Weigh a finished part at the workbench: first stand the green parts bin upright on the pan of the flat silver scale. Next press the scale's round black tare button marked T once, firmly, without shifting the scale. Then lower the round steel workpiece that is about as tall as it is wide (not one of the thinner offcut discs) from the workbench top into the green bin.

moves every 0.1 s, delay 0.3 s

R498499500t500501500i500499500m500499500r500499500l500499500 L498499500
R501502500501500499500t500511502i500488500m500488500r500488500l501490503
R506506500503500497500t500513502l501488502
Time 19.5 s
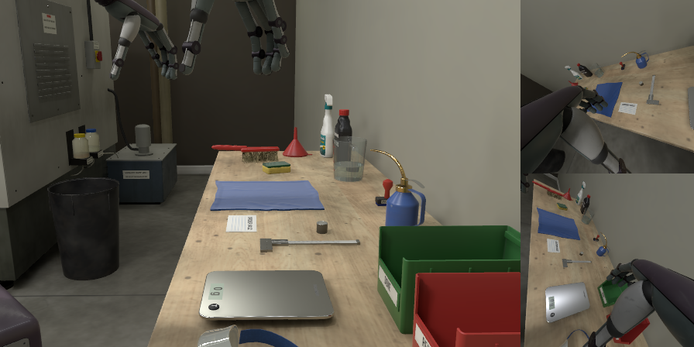C513 R489501415500600500570500571115t515476637i521609641m504609641r487610636l472611618e390468364 L443506495500600500430500429114t515524637i521391641m504391641r487390636l472389618e335468494

R514515501506501494500t500516501i500489500m500488500r500488500l500486501 L499499500
R524524503509501491500t500513500i500488500m500488500r500488500l500489500
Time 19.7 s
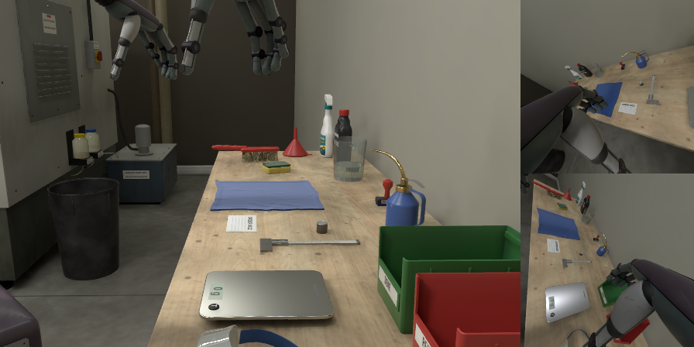C513 R489501415500600500570500571115t515477638i521608641m504608641r487609636l472609619e390468364 L443506495500600500430500429114t515524637i521391641m504391641r487390636l472389618e335468494

R532534504512502488500t500512500i500488500m500488500r500488500l500489500
R539540506514503485500t500512500i500488500m500488500r500488500l500489500
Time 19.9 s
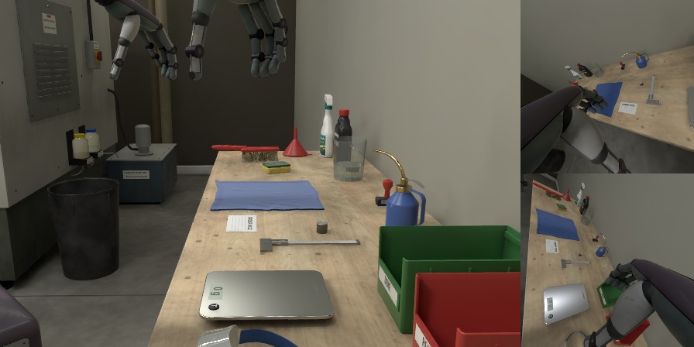C513 R490502415501600501570499571099t515486639i521599641m504599641r487600636l473601621e390468364 L443506495500600500430500429114t515524637i521391641m504391641r487390636l472389618e335468494

R543545507515505484500t500511500i500488500m500488500r500488500l500489500
R544547509514507484500t500509500i500488500m500488500r500488500l500489500
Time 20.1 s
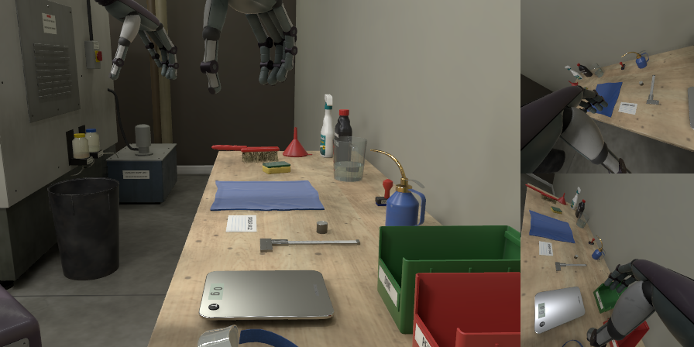C513 R496507416507599507570490570078t515497640i521590641m504590641r488590636l473591621e389468363 L443506495500600500430500429114t515524637i521391641m504391641r487390636l472389618e335468495

R544549511513510485500t500506500i500488500m500488500r500488500l500488500
R544549513511513485500t500504500i500495500m500495500r500495500l500495500
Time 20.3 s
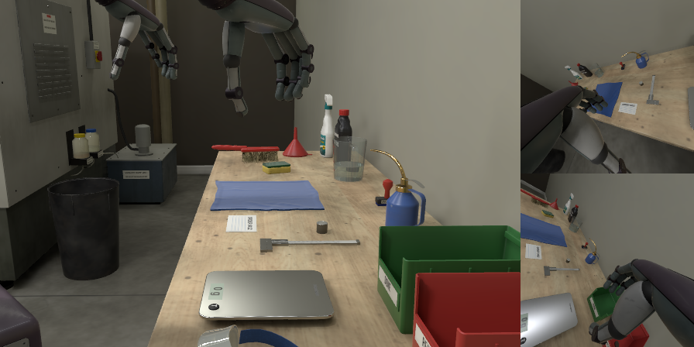C513 R503514417516598515570478568063t515505640i521582641m504582641r488583636l473583621e390469363 L443506495500600500430500429114t515524637i521391641m504391641r487390636l472389618e335468495

R542548515509517487500t500504500i500495500m500495500r500495500l500496500
R539545518506520489500t500501500i500499500m500499500
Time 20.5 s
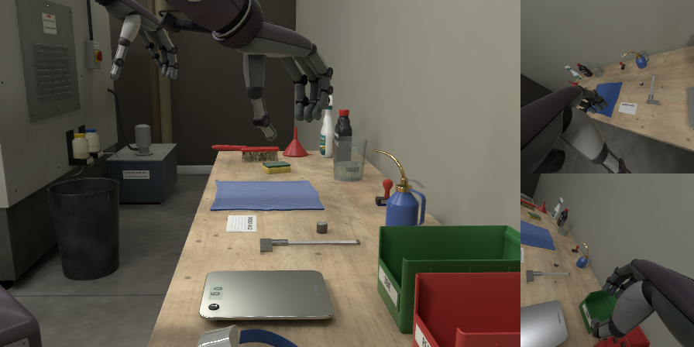C513 R512523419525594522570466563049t515510640i521574641m504574641r488574636l473576621e393469362 L443506495500600500430500429114t515524637i521391641m504391641r487390636l472389618e335468495

R537544519505521491500t500503500i500494499m500496499
R538545520504522493500t500503500i500498500m500498500
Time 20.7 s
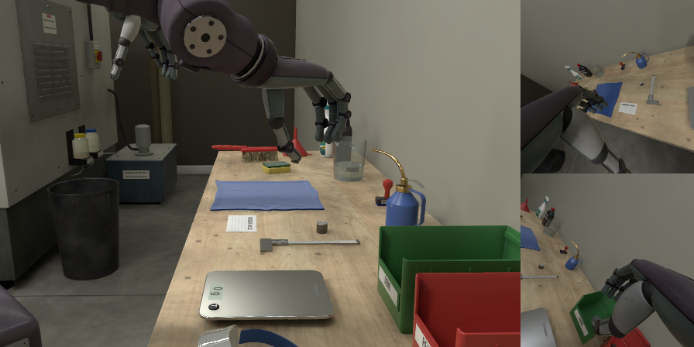C513 R520531422535590526572456555042t515513640i521570641m504570641r488570636l473572621e399469363 L443506495500600500430500429114t515524637i521391641m504391641r487390636l472389618e335468495

R539548518503522494500t500509499i500495499m500497499
R541550516502520496500t501517497i499492498m500495499
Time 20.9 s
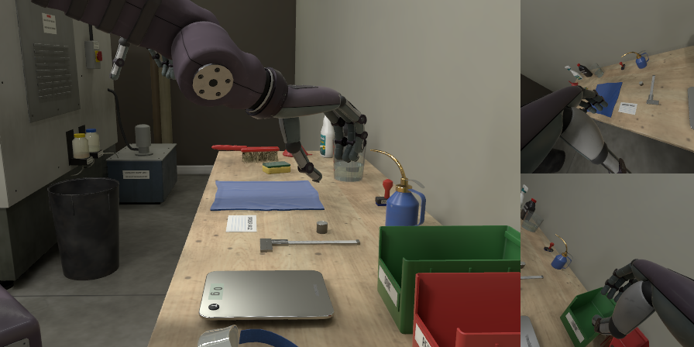C513 R528538425543587524575450544039t515514640i521568641m504568641r488568636l473570621e405468368 L443506495500600500430500429114t515524637i521391641m504391641r487390636l472389618e335468494

R540549513501515497500t500499500i500502500m500501500
R538545510501510497500e554523528
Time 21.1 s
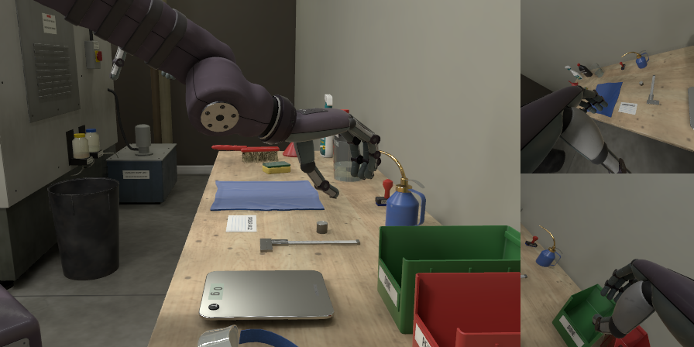C513 R535546428550584521578446533034t515517640i521565640m504566640r488567636l473570621e413467375 L443506495500600500430500429114t515524637i521391641m504391641r487390636l472389618e335468495

R531536506501506498500m500503501
R522525504
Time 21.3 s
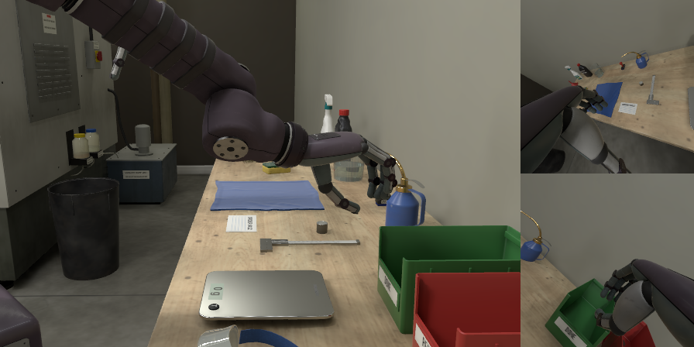C513 R543555430553583515580444523019t516527638i520560639m504563639r488567636l473570621e424470380 L443506495500600500430500429114t515524637i521391641m504391641r487390636l472389618e335468495

R513514502
hold
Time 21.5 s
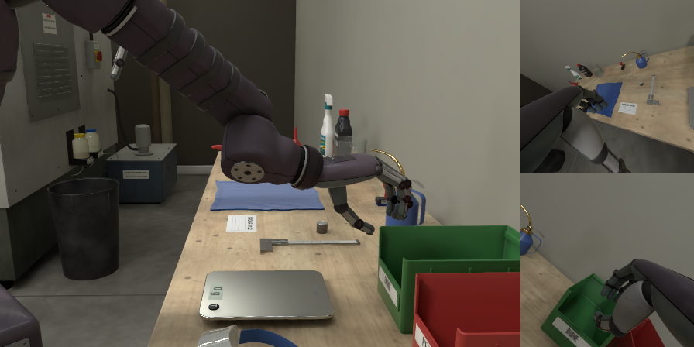C513 R550563431555582512580443518032t515519639i521566640m504566640r488567636l473570621e434474384 L443506495500600500430500429114t515524637i521391641m504391641r487390636l472389618e335468494

hold
R499499500
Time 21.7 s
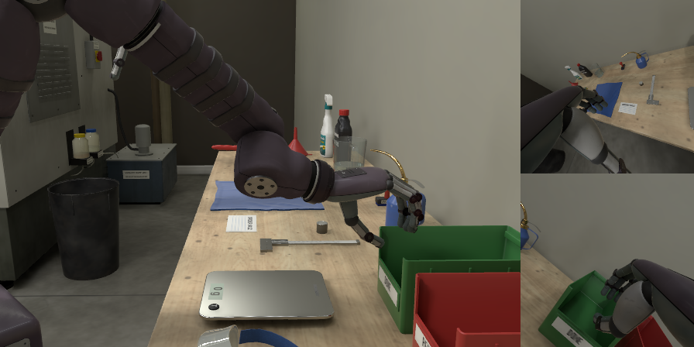C513 R553567431556582512580443517034t515518639i521566640m504567640r488567636l473570621e440477388 L443506495500600500430500429114t515524637i521391641m504391641r487390636l472389618e335468494

hold
hold
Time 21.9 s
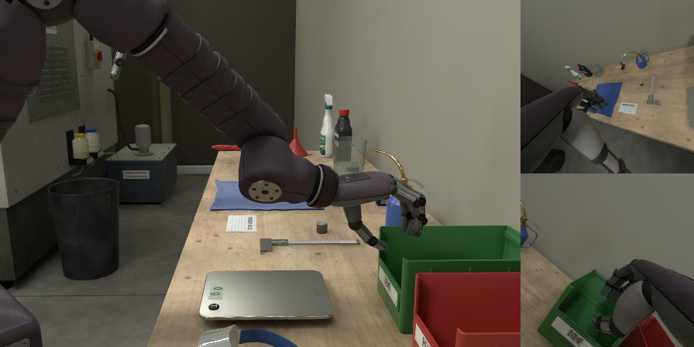C513 R555568432556582512580443517034t515518639i521566640m504567641r488567636l473570621e441478388 L443506495500600500430500429114t515524637i521391641m504391641r487390636l472389618e335468494

hold
R498498500
R497497500
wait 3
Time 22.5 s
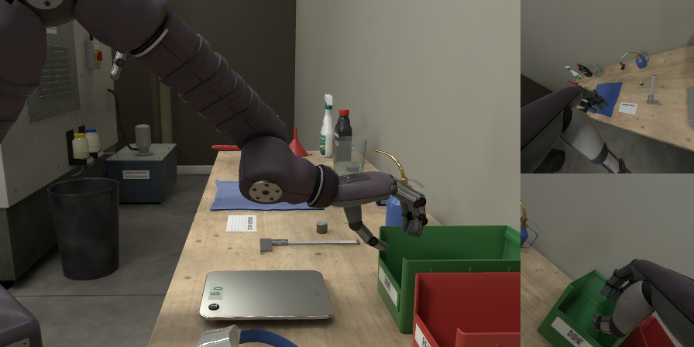C513 R555568432556582512580443517034t515518639i521566640m504567641r488567636l473570621e442478389 L443506495500600500430500429114t515524637i521391641m504391641r487390636l472389618e335468494

R499499500
R498504500
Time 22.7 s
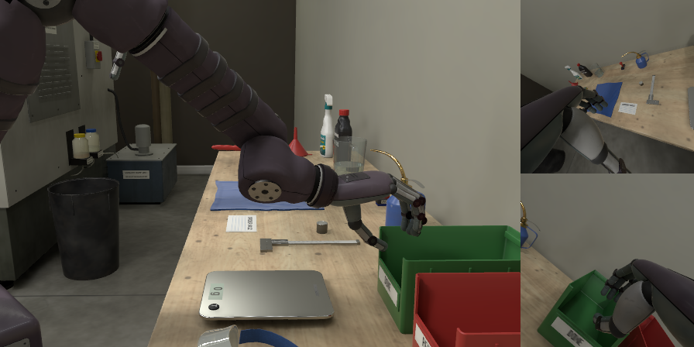C513 R554568432556582512580443517034t515518639i521566640m504567641r488567636l473570621e441478388 L443506495500600500430500429114t515524637i521391641m504391641r487390636l472389618e335468494

R498511501500501500500
R497521502
R498529502500502499500
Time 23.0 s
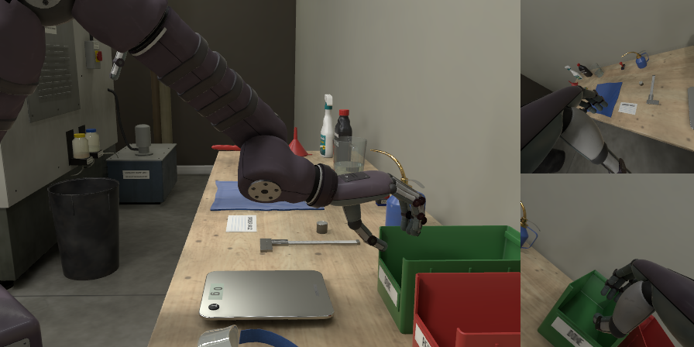C513 R554568432556582512580443517034t515518639i521566640m504567641r488567636l473570621e441478388 L443506495500600500430500429114t515524637i521391641m504391641r487390636l472389618e335468494

R498534501
R498536501
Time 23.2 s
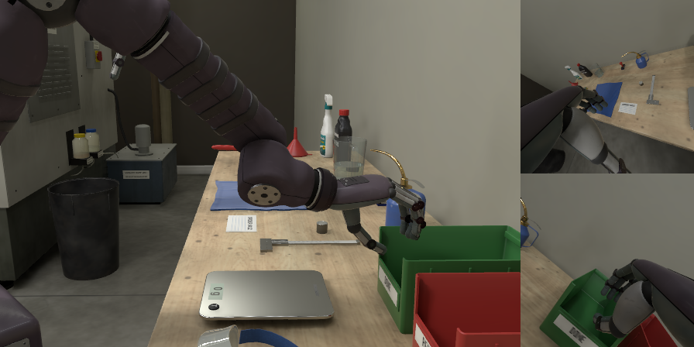C513 R554571432556582512580443517034t515518639i521566640m504567641r488567636l473570621e442478389 L443506495500600500430500429114t515524637i521391641m504391641r487390636l472389618e335468494

R498535501500500500500
R498533500t500505500i500496500m500495500r500495500l500495500
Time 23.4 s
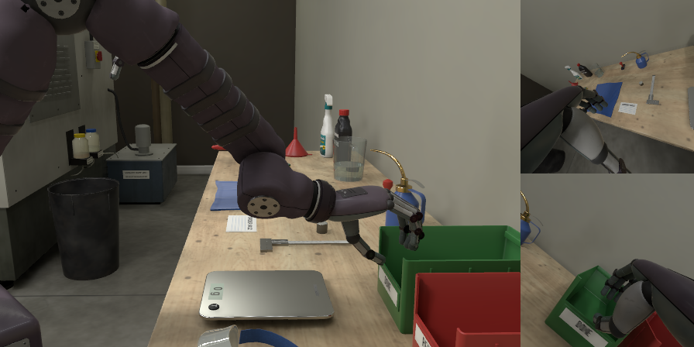C513 R554576432556582511580443516034t515518639i521566640m504567641r488567636l473570621e445480390 L443506495500600500430500429114t515524637i521391641m504391641r487390636l472389618e335468494

R499528500
R499521500t500505500i500496500m500495500r500495500l500495500
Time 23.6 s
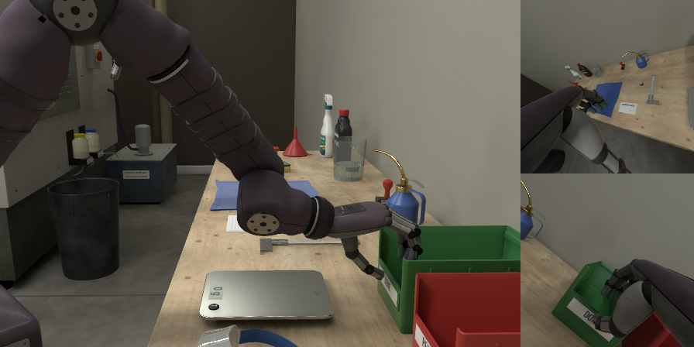C513 R554582432556582511580443515034t515518639i521566640m504567641r488567636l473570621e448483391 L443506495500600500430500429114t515524637i521391641m504391641r487390636l472389618e335468494

R499511500t500504500i500496500m500495500r500495500l500494500
R498504500t500504500i500496500m500495500r500495500l500494500
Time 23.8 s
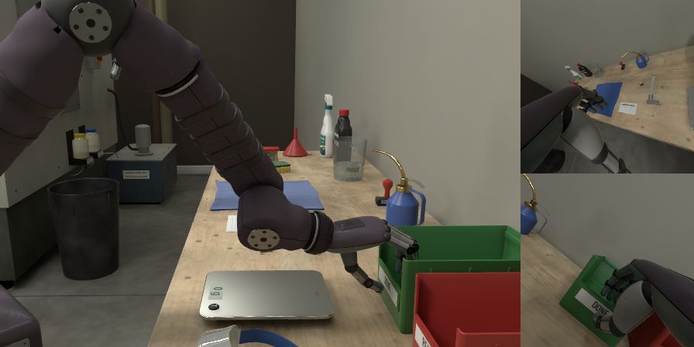C513 R554588432556582511580443515029t515520639i521564640m504564641r487564636l473567621e452486392 L443506495500600500430500429114t515524637i521391641m504391641r487390636l472389618e335468494

Rt500504500i500496500m500495500r500495500l500494500
Rt500504500i500496500m500495500r500495500l500494500
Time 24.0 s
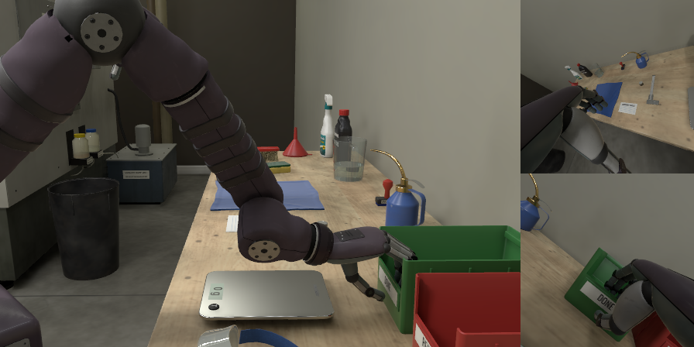C513 R554592432556582511580443515023t515523639i521562640m504561641r488561636l473564621e454488393 L443506495500600500430500429114t515524637i521391641m504391641r487390636l472389618e335468494

Rt500504500i500496500m500495500r500495500l500494500
Rt499504500i500496500m500495500r500495500l500494500
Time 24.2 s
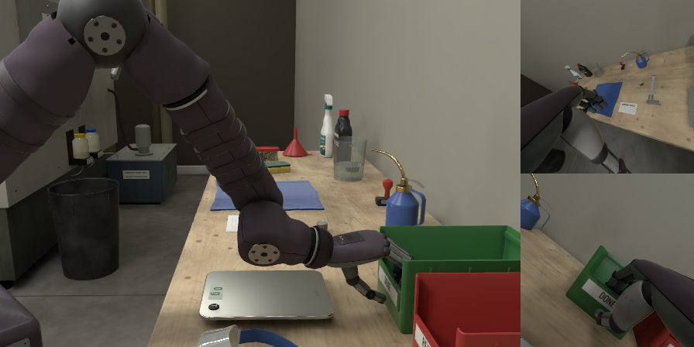C513 R554593432556582511580443515018t515526639i521559640m504557641r488558636l473559621e455489394 L443506495500600500430500429114t515524637i521391641m504391641r487390636l472389618e335468494

Rt499504500i500496500m500495500r500495500l500495500
Rt500504500i500496500m500495500r500495500l500499499
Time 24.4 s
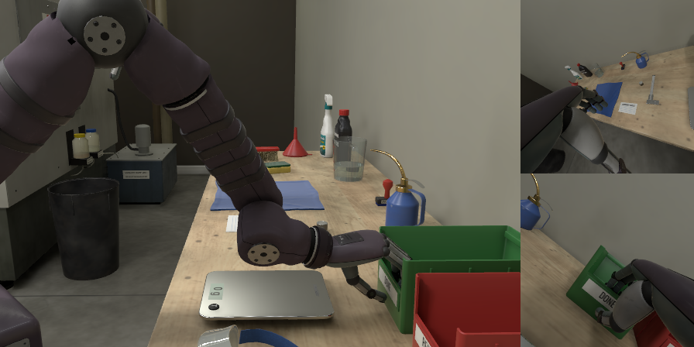C513 R554593432556582511580443515014t516528640i521557640m504555641r487555636l473556621e455489394 L443506495500600500430500429114t515524637i521391641m504391641r487390636l472389618e335468494

Rt500499500i500495500m500496500r500496500
Rt500499500i500495500
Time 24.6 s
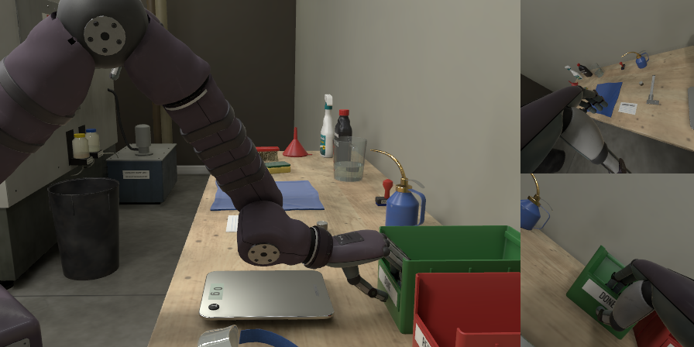C513 R554593432556582511580443515007t515531640i521554640m504551641r487551636l473552621e455489394 L443506495500600500430500429114t515524637i521391641m504391641r487390636l472389618e335468494

Rt501508498i500498499m500498499r500497500
Rt502520494i499493496m500496497
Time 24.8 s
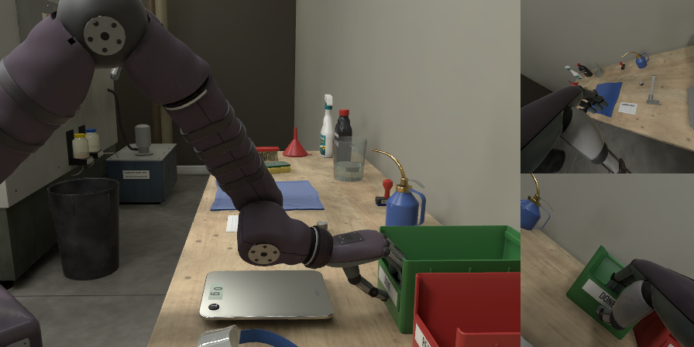C513 R554593432556582511580443516004t515531640i521552641m504548641r487549636l472552621e455489394 L443506495500600500430500429114t515524637i521391641m504391641r487390636l472389618e335468494

R499494500t503530489i498488493m500493496l500499500
R499488500t503530487i498486492m501492495r501494497
R497477500t503529488i498484492m501491495l500498499
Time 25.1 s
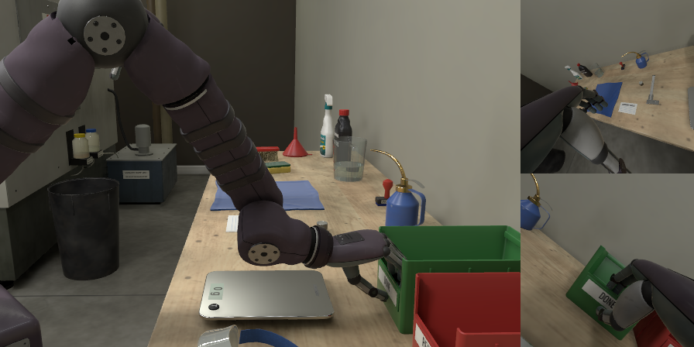C513 R554593432556582511580443516003t515531640i521550641m504547641r487546636l473552620e455489394 L443506495500600500430500429114t515524637i521391641m504391641r487390636l472389618e335468494

R493471500l500497499
R486469501t502528488r502494497
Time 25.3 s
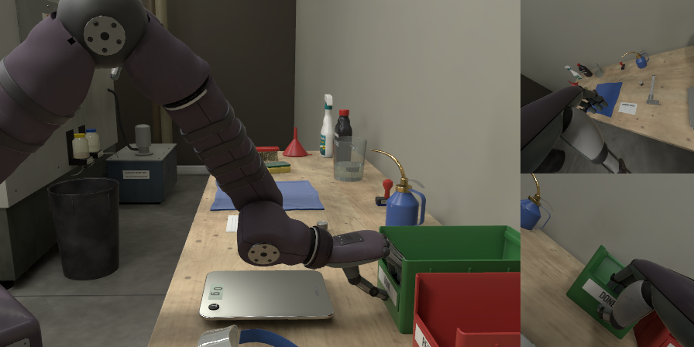C513 R554593432556582511581443516000t516534639i521550640m504547641r487546637l472553621e455489394 L443506495500600500430500429114t515524637i521391641m504391641r487390636l472389618e335468494

R481471502l500499500
R480477502
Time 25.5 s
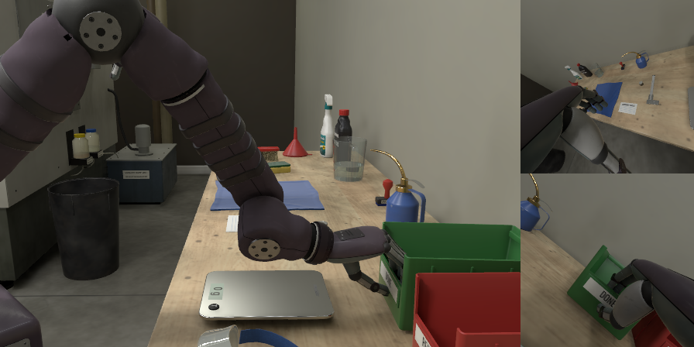C513 R554591432556582511581443516000t516535639i520551640m504547641r487545637l472553621e453488393 L443506495500600500430500429114t515524637i521391641m504391641r487390636l472389618e335468494

R484483502
R490491501
